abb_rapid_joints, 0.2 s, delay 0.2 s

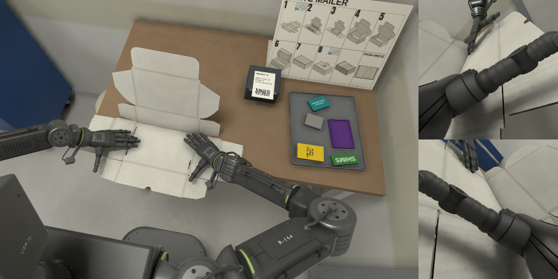R joints 70 60 -109 114 28 -16 42, 447 -140 773, 14 17 -98, 62 76 22, 81, tips 103 1 26, 22 122 79, 4 130 84, -14 120 84, -34 103 72. L joints 54 65 -86 111 95 -28 -41, 419 167 775, 5 -15 -99, -34 93 -15, 81, tips 103 -1 27, 23 -122 79, 6 -132 82, -6 -123 80, -32 -104 71. Torso joints 680. Base. Camera 124 -215 1652, 41 6 -91, 17 -98 1
T_ROB_R: MoveAbsJ [69.9,60.0,-108.9,114.3,28.1,-16.2,41.7], vmax, fine, tool0;
T_ROB_R: g_MoveTo 80.6;
T_ROB_R: Set_thumb [102.5,0.8,26.1];
T_ROB_R: Set_index [22.2,122.2,79.0];
T_ROB_R: Set_middle [3.8,129.9,84.2];
T_ROB_R: Set_ring [-13.9,120.4,83.8];
T_ROB_R: Set_little [-33.6,103.4,71.7];
T_ROB_L: MoveAbsJ [53.8,64.9,-85.9,111.0,94.6,-28.4,-40.8], vmax, fine, tool0;
T_ROB_L: g_MoveTo 80.6;
T_ROB_L: Set_thumb [102.6,-1.1,26.5];
T_ROB_L: Set_index [23.2,-122.0,79.4];
T_ROB_L: Set_middle [5.7,-131.9,82.0];
T_ROB_L: Set_ring [-6.0,-123.0,79.8];
T_ROB_L: Set_little [-32.5,-103.6,71.1];
Set_torso [679.9];
Set_base [0.0,0.0,0.0];

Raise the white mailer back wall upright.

T_ROB_R: MoveAbsJ [72.0,59.1,-111.0,113.4,30.7,-16.0,40.8], vmax, fine, tool0;
T_ROB_R: Set_thumb [102.5,0.4,25.9];
T_ROB_R: Set_index [22.3,120.3,80.6];
T_ROB_R: Set_middle [3.6,126.2,89.6];
T_ROB_R: Set_ring [-21.3,126.2,75.5];
T_ROB_R: Set_little [-33.7,103.5,70.5];
T_ROB_L: MoveAbsJ [54.5,64.1,-86.9,110.6,91.4,-29.8,-37.7], vmax, fine, tool0;
T_ROB_L: Set_thumb [102.6,-0.2,26.0];
T_ROB_L: Set_index [20.7,-114.6,87.3];
T_ROB_L: Set_middle [-2.3,-117.3,96.6];
T_ROB_L: Set_ring [-22.7,-116.8,85.3];
T_ROB_L: Set_little [-32.5,-103.6,71.2];
Set_base [-0.1,0.0,0.0];
